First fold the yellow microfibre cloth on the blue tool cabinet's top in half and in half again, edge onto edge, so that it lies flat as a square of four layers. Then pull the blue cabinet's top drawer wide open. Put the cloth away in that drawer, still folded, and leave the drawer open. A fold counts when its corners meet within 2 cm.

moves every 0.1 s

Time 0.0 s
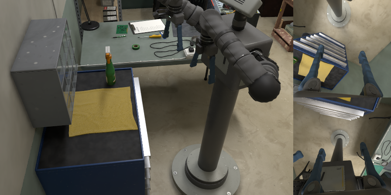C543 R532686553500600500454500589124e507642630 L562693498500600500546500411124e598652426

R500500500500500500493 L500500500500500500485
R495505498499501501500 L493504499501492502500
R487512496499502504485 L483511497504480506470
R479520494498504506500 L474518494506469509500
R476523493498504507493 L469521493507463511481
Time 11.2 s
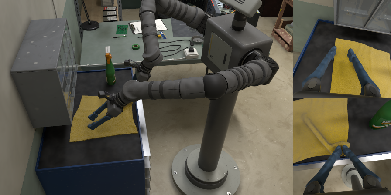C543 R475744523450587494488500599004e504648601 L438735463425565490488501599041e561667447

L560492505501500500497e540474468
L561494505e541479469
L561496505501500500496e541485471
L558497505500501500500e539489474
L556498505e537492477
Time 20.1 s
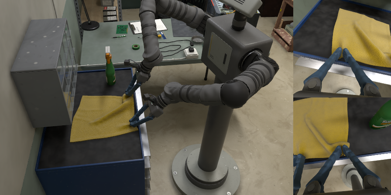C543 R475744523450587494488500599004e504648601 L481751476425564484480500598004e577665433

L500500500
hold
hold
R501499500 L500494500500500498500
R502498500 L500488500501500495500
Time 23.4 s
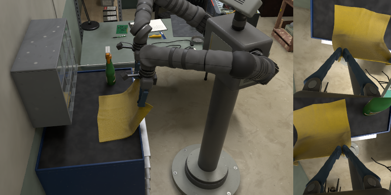C543 R487717524490599499488500599004e507641606 L493716473486599498488500599004e579642444

R459515483500499500500 L461515483499499502500
R457518485 L458518485499499503500
R458520489500499501500 L459519489
R459523492 L458523492500500502500
R460527494 L460526494
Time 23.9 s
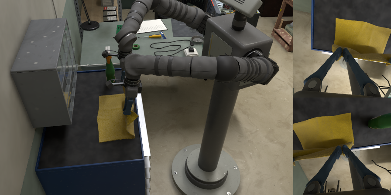C543 R469724518490600499487500599004e504649596 L476724467484599498487500599004e567650450

R462529496 L464529495
R466531496 L470530496
R468532496 L476532497
R470533496 L480532497
R472533496 L481532497
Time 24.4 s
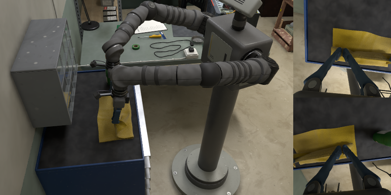C543 R455737516490600499487500599004e501661589 L463737465484599498487500599004e556662457

R472531497 L479530497
R474527497 L478526497
R481518498 L483518498
R489510499 L490510498
L496504499
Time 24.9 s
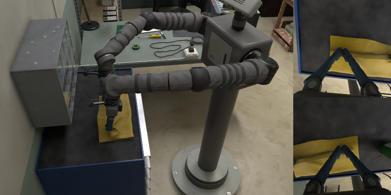C543 R445747515490600499487500599004e500671583 L456747464483599498487500599004e550672464

hold
R499500500 L499500500
hold
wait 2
R500500500500500500536 L500500500500500500536
hold
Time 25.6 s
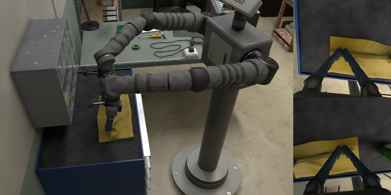C543 R445747515490599499487500599004e500671583 L455747464483599498487500599004e549673464

hold
hold
hold
L500500500
hold
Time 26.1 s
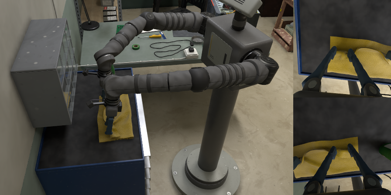C543 R445747515490599499487500599040e500671583 L455747464483599498487500599040e549673464

hold
R498490500 L498489500
R495471499 L495470499
R493462499 L493462499
R495469499 L495470500
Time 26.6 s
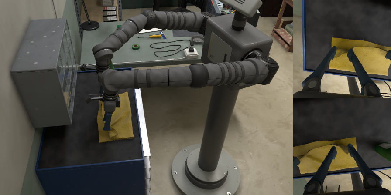C543 R443738515489599499487500599040e501668581 L454738464483598498487500599040e549671467

L498486500
R499495500
hold
hold
hold
R499511498 L494512492499500502494
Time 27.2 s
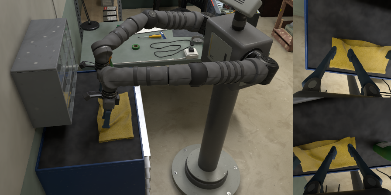C543 R443736515490599499487500599040e502667580 L453736464483599498487500599040e548670468

R499522497 L489525484499501504488
R499530496 L487533481499501505500
R499530497500501500500 L489533484500501506500
R499527498 L494528491
R500524499 L497524496
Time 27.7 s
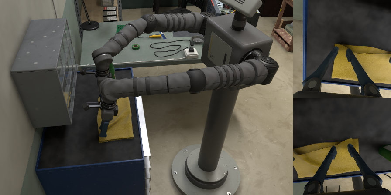C543 R443747513490599499488500599040e501673579 L449747458477597497488500599028e548677466

R500519500 L498518499
R500513501 L499511500
R500507503 L500506500
R499503505
R499502508
